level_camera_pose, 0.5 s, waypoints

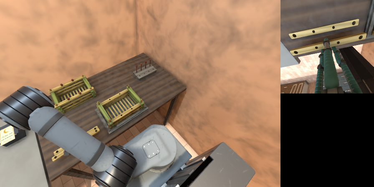R -374 794 212, -1 100 1, 38 0 93, 35. Base. Camera 861, 0 80 59, 100 0 0
R406699303499600501538500593035 B500500500

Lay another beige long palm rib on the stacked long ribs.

R415676309500600500538500592001
